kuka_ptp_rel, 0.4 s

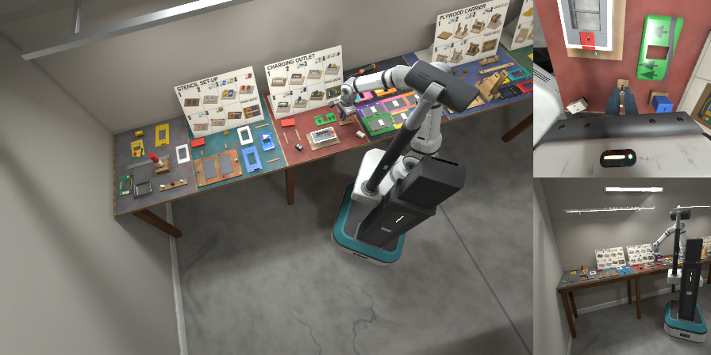R joints -66 15 119 0 46 -71, 236 395 58, 0 0 -100, 67 74 0, 8. Torso joints 372. Base. Camera -715 314 1226, 36 25 -90, 40 -91 -9

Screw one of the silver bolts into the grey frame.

PTP_REL {A1 -5.89, A2 -0.92, A3 -3.18, A4 -0.06, A5 3.84, A6 -29.89}
GRIP(0.0)
